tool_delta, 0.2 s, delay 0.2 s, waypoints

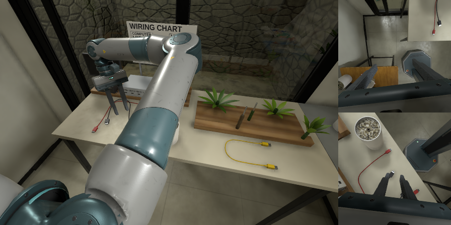R -214 480 526, 17 95 -24, -81 0 -58, 38. L -690 311 423, 0 100 0, 100 0 -9, 128. Base. Camera 1397, 0 69 73, 100 0 0

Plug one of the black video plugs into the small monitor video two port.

R480483522489504536500 L500500500500500500500 B500500500
